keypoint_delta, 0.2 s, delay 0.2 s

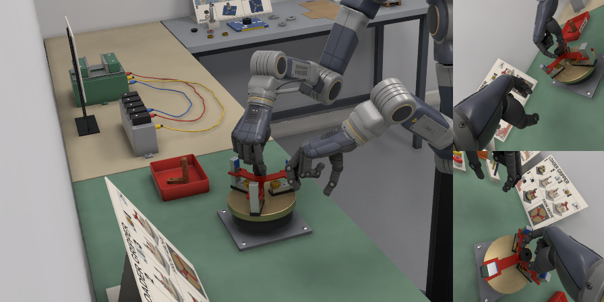R 23 667 1267, 0 100 0, -46 0 -89, 8, tips -2 30 124, 32 62 125, 6 45 70, -10 41 62, -21 41 56. L 125 632 1101, -23 97 -11, 95 20 -22, 46, tips 15 -16 125, 24 -77 125, 6 -77 125, -10 -40 66, -21 -39 59. Base. Camera 1673, -3 44 90, 100 8 0

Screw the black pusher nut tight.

R500500500496500493504500507t510508500i493491498m500500499r500500500l500500500 L500500500504501499496499501t500499500i500499500m500500500r500499499l500500500 B500500500
